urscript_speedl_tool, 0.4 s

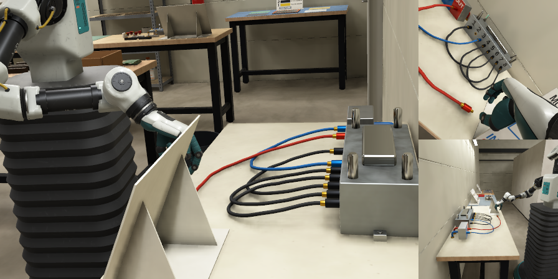R -99 412 1138, 4 98 -19, 99 -6 -12, 27, tips 15 26 124, 23 68 126, 6 68 125, -10 40 66, -21 39 60. Base. Camera 521, -3 29 96, 100 9 0

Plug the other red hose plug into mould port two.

speedl(in_tool([0.060, 0.012, 0.127, -0.02, 0.01, -0.13]), a=5)
rq_move(183)
set_thumb([0.000, 0.000, 0.000])
set_index([0.000, 0.000, 0.000])
set_middle([0.000, 0.000, 0.000])
set_ring([0.000, 0.000, 0.000])
set_little([0.000, 0.000, 0.000])
set_base([0.000, 0.000, 0.000])
